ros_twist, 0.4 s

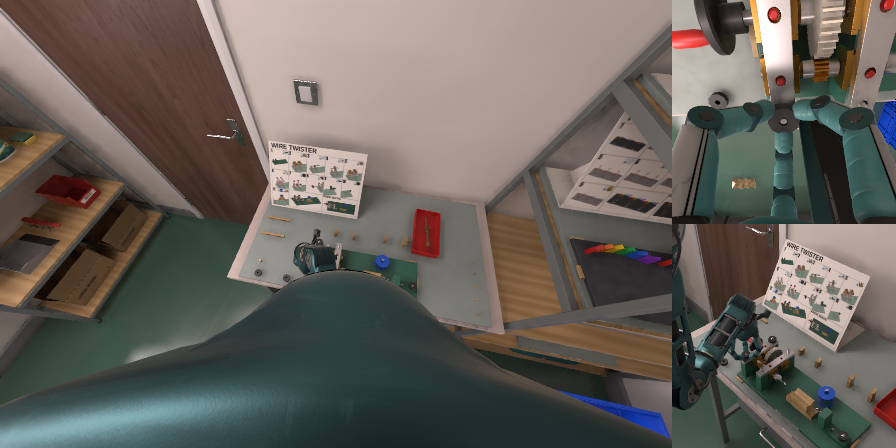R 356 111 124, 0 0 -100, -67 -74 1, 21, tips 0 -19 150, 16 9 151, -17 10 151. Base. Camera 98 5 919, 50 3 -87, 7 -100 0

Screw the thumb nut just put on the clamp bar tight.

twist: {linear: {x: 0.002, y: 0.001, z: 0.002}, angular: {x: 0.00, y: -0.01, z: -0.61}}
gripper: {position: 0.026}
thumb: {thumb_x: 0.000, thumb_y: 0.000, thumb_z: 0.000}
index: {index_x: 0.000, index_y: 0.000, index_z: 0.000}
middle: {middle_x: 0.002, middle_y: 0.000, middle_z: 0.000}
cmd_vel: {linear: {x: 0.000, y: 0.000}, angular: {z: 0.000}}
